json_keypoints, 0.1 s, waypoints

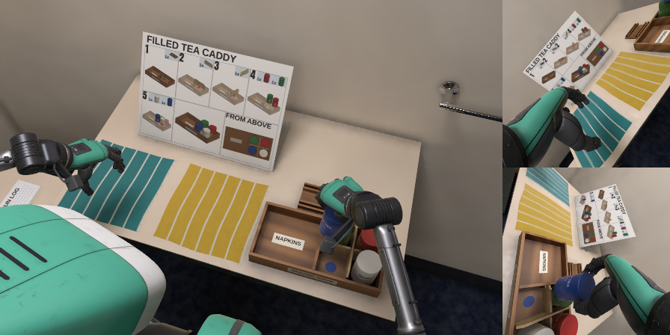R 483 -313 176, 21 -15 -97, 61 79 0, 51, tips 16 12 124, 24 79 125, 6 79 126, -10 43 56, -22 42 51. L 411 220 183, 0 0 -100, -93 38 0, 70, tips 15 -4 125, 24 -89 125, 6 -89 126, -10 -41 66, -22 -39 60. Base. Camera -45 -283 1072, 54 17 -82, 30 -95 0
{"right": {"points": [458.2, -295.1, 292.4, 461.2, -341.7, 176.2, 504.6, -285.1, 176.5], "thumb": [15.9, 12.4, 124.1], "index": [23.5, 78.8, 125.3], "middle": [6.5, 78.6, 125.6], "ring": [-10.2, 42.6, 55.8], "little": [-21.8, 41.8, 51.2]}, "left": {"points": [410.2, 219.9, 302.6, 369.2, 236.9, 182.5, 452.3, 203.2, 182.8], "thumb": [15.2, -4.2, 124.6], "index": [24.0, -88.8, 125.4], "middle": [6.1, -89.0, 125.5], "ring": [-10.2, -40.6, 65.9], "little": [-21.5, -39.2, 59.9]}, "base": [0.0, 0.0, 0.000]}

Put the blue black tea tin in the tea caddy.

{"right": {"points": [441.7, -302.9, 292.0, 449.1, -343.6, 175.9, 483.5, -298.6, 176.1], "thumb": [16.8, 27.2, 122.3], "index": [22.9, 71.7, 124.7], "middle": [6.4, 71.6, 124.3], "ring": [-10.4, 42.9, 55.4], "little": [-21.0, 40.4, 52.6]}, "left": {"points": [410.4, 218.9, 303.1, 369.1, 236.6, 183.1, 451.9, 202.3, 183.1], "thumb": [15.2, -3.8, 124.7], "index": [23.9, -88.5, 125.3], "middle": [6.0, -89.2, 125.5], "ring": [-10.2, -40.6, 65.3], "little": [-21.3, -39.3, 60.0]}, "base": [0.5, -0.9, 0.000]}
